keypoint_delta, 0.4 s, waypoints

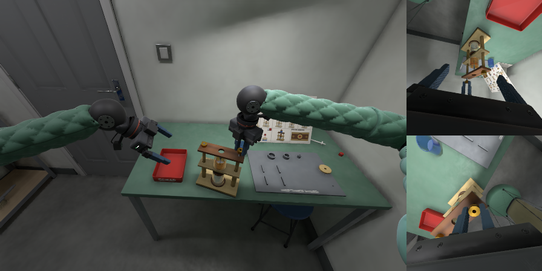R 145 426 427, 0 100 0, 60 0 -80, 25. L -128 386 400, 64 75 17, -9 -15 99, 109. Base. Camera 690, 0 64 77, 100 0 0

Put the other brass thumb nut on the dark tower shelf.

R500504500504500493495500505 L500500500 B500500500
